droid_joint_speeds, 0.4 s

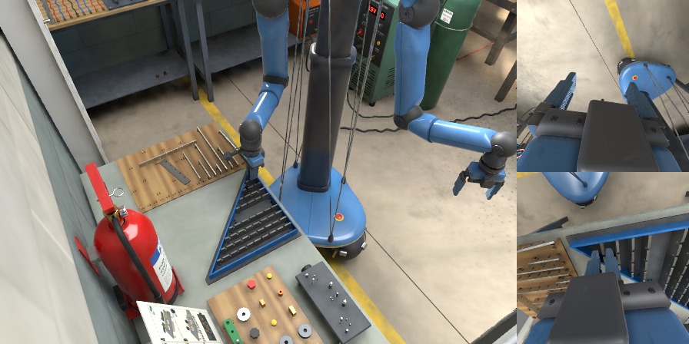R joints 7 -19 119 0 -100 -138, 312 -245 58, 0 0 -100, 76 65 0, 13. L joints 48 8 107 0 -115 -47, 343 503 138, 0 0 -100, 0 -100 0, 94. Torso joints 700. Base. Camera 1222 -51 1154, -64 -12 -76, -17 99 -2

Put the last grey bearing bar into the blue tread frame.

[0.00, 0.00, 0.01, 0.00, -0.01, 0.00, 0.86, 0.00, 0.00, 0.01, 0.00, -0.01, 0.00, 0.00, 0.090, 0.000, 0.000, 0.000]
